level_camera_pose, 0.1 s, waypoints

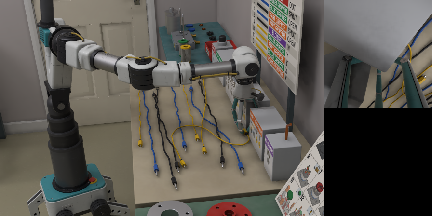R 257 865 1497, 1 100 0, -100 1 -10, 9, tips 0 -16 198, 5 6 196, -5 7 196. Base. Camera 877, -3 45 89, 100 6 0
R564716624501600500400501490009t500500500i500500500m500500500 B500500500

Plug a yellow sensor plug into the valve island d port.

R562713624500600499400500491000t500507499i499496501m500496501
